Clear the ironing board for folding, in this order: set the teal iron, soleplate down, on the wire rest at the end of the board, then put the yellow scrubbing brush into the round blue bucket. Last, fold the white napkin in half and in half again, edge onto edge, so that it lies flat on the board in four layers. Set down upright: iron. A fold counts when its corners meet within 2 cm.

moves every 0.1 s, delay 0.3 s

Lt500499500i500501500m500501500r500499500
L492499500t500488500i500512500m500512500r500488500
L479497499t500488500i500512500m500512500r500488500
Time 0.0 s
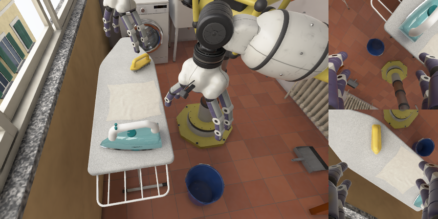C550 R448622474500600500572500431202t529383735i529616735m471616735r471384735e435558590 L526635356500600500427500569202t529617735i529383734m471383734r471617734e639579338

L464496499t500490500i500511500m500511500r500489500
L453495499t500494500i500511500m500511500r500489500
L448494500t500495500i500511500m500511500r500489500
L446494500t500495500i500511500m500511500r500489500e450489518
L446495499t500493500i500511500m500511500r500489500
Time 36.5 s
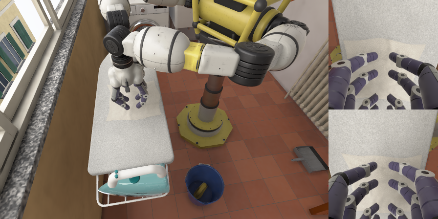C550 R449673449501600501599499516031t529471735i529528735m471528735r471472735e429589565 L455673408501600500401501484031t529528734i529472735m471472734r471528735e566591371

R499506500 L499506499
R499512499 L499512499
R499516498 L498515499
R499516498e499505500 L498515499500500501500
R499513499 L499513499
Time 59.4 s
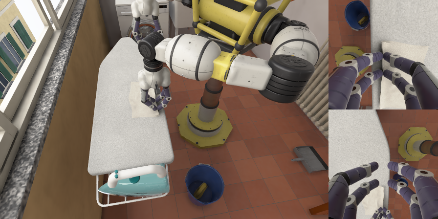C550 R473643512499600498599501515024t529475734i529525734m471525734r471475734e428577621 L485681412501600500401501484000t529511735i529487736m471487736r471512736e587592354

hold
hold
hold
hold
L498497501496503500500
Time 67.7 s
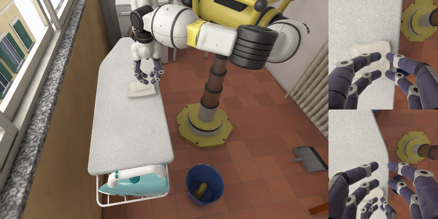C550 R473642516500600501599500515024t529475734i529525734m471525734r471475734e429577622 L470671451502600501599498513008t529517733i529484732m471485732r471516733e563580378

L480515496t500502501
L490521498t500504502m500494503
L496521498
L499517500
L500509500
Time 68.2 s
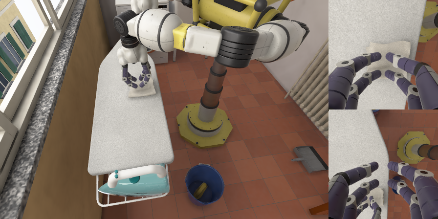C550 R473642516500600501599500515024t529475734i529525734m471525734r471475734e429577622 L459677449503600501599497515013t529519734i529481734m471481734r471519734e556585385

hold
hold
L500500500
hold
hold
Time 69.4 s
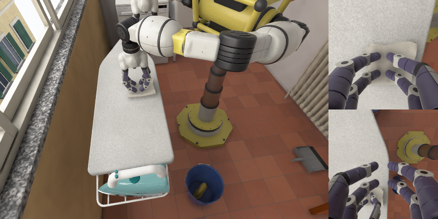C550 R473642516500600501599500515024t529475734i529525734m471525734r471475734e429577622 L458682449501600500599499515014t529520735i529481734m471481734r471519734e556587384

L504501504
L504501505
L504501505r500501500
L504501505m500499500
L503501503
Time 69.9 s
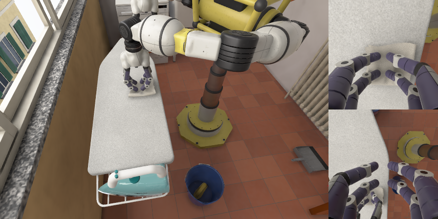C550 R473642516500600501599500515024t529475734i529525734m471525734r471475734e429577623 L460682451499600500599501515013t529519734i529481734m471480734r471519734e557586384

hold
hold
hold
L501490500
L501477499t500508501i500493501m500493501r500507501
L502467496t500519500i500482500m500482500r500518500
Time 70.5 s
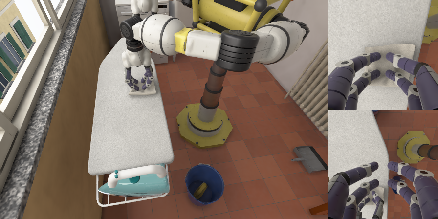C550 R473642516500600501599500515024t529475734i529525734m471525734r471475734e429577623 L461682453499600500599501515013t529519734i529481734m471480734r471519734e557586383

L505466491t500516500m500484500
L508465485i500489500
L509466482e514482492
L508473484
L506482490
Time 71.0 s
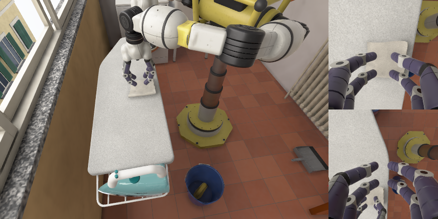C550 R473642516500600501599500515024t529475734i529525734m471525734r471475734e429577623 L463668450499600500599501515047t529537735i529465734m471464735r471535734e561579381

L503493495
hold
hold
hold
L500500500
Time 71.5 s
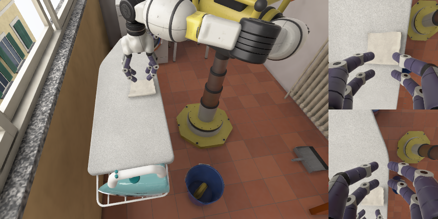C550 R473642516500600501599500515024t529475734i529525734m471525734r471475734e429577623 L466658444499600501599501515050t529538735i529462735m471462735r471537734e565574378

hold
hold
hold
hold
hold
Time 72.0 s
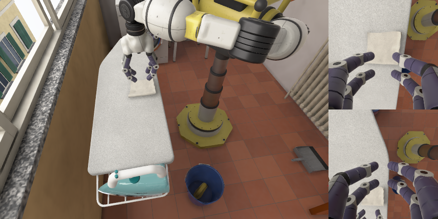C550 R473642516500600501599500515024t529475734i529525734m471525734r471475734e429577622 L466658444500600500599500515050t529538735i529462735m471462735r471537734e565574379

hold
hold
hold
hold
hold
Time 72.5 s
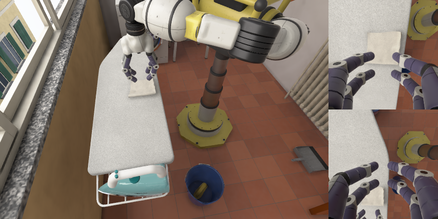C550 R473642516500600501599500515024t529475734i529525734m471525734r471475734e429577622 L466658444500600500599500515050t529538735i529462735m471462735r471537734e565574379

done
